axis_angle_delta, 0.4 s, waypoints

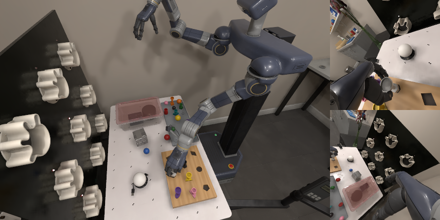R 552 -151 571, 0 0 -100, 85 52 0, 96, tips 15 -12 123, 21 106 124, 4 106 125, -13 107 122, -28 104 102. L 527 396 104, 0 2 -100, -72 -69 -2, 38, tips 15 -19 124, 24 -72 125, 6 -73 125, -10 -41 60, -22 -40 54. Base. Camera 605 750 881, -10 -70 -70, -99 17 -3

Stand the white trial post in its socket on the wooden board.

right position: 0.0 0.0 0.0; thumb: 0.0 0.0 0.0
left position: 0.1 0.0 -0.3; rotation: -0.47 -0.85 -0.23 2.3; gripper: 2.3; thumb: 0.0 -0.8 -0.1; index: 0.0 0.4 0.0; middle: 0.0 0.4 -0.1; ring: 0.0 -0.1 -0.3; little: 0.1 -0.1 -0.2
base: 0.0 0.0 0.0
